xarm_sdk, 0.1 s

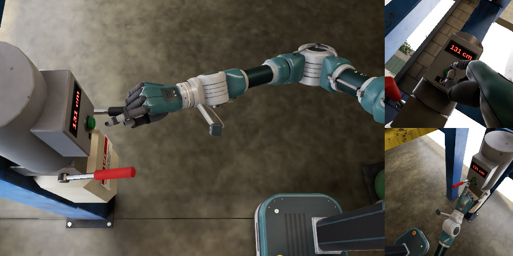R 685 -202 1257, 85 31 -42, 40 14 91, 0, tips 33 78 94, 29 110 122, 5 40 64, -10 38 59, -22 37 55. Camera 535 81 2050, 0 -32 -95, -100 0 0
arm.set_servo_cartesian([685.2, -201.8, 1256.5, 115.1, 0.0, 110.0])
arm.set_gripper_position(0)
arm.move_thumb(32.7, 78.2, 94.4)
arm.move_index(28.9, 109.5, 121.7)
arm.move_middle(5.2, 40.1, 63.7)
arm.move_ring(-10.2, 37.8, 58.7)
arm.move_little(-21.9, 37.4, 54.9)

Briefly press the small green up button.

arm.set_servo_cartesian([691.5, -202.3, 1257.8, 115.0, 0.0, 110.0])
arm.move_thumb(32.7, 78.1, 94.8)
arm.move_middle(5.2, 40.1, 63.6)
arm.move_ring(-10.3, 37.8, 58.7)
arm.move_little(-21.5, 37.5, 54.8)
